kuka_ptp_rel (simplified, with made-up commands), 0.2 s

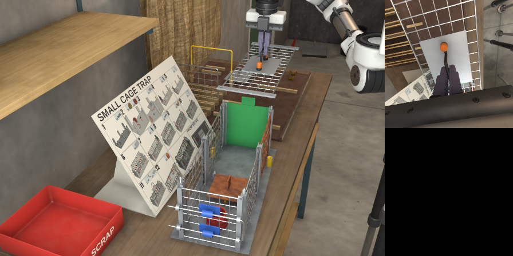R joints 62 110 -55 121 -54 107 -22, 563 31 276, 0 0 -100, -100 -5 -1, 4. Torso joints 574. Base. Camera 258 1240 732, 36 -78 -51, -91 -40 -2

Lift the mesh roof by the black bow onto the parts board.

PTP_REL {A1 5.65, A2 -0.03, A3 -0.05, A4 0.15, A5 -0.06, A6 -0.12, A7 -4.96}
GRIP(0.0)
SET_torso({t1 1.3})
